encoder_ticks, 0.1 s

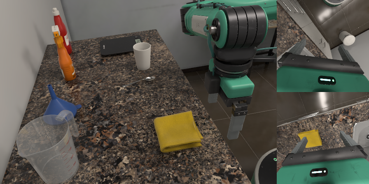R joints 72 62 -58 103 85 -108 87, 563 -398 153, 0 0 -100, 76 66 0, 110. L joints 95 -1 -69 76 90 -111 78, 565 -109 271, 0 0 -100, 0 100 0, 110. Torso joints 655. Camera 977 -306 532, -62 -50 -61, -57 81 -8
2867,2754,1393,3216,3015,824,3032,110,3129,2039,1261,2915,3071,781,2934,110,655

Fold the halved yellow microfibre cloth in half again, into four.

done
